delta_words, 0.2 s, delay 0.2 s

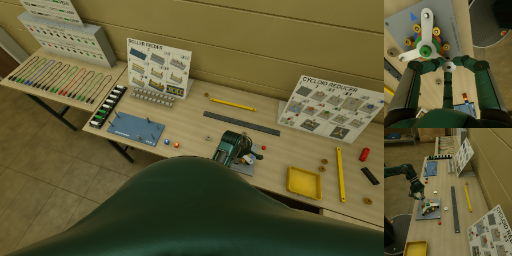R 208 791 280, -1 100 0, -91 -1 -40, 22, tips 0 -17 152, 17 10 152, -18 10 151. Base. Camera 902, 0 88 48, 100 0 0

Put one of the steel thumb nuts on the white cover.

R right 88 down 8 near 16 ccw 5 tipright 1 close 15t499513494i480494490m521489487 B500500500
